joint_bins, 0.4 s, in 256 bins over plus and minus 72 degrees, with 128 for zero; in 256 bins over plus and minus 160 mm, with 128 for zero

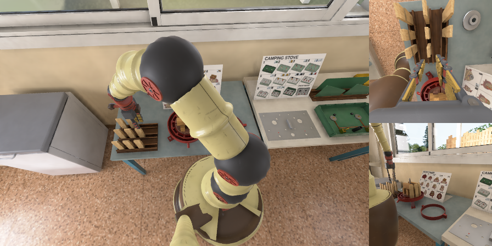R joints -29 10 33 94 -1 42 139, 502 260 961, 0 -1 -100, 94 -34 0, 32. Torso joints 234. Base. Camera 37 171 1706, 44 -18 -88, -38 -93 0

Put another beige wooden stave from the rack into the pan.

126 130 128 126 128 128 128 62 128 128 128 128
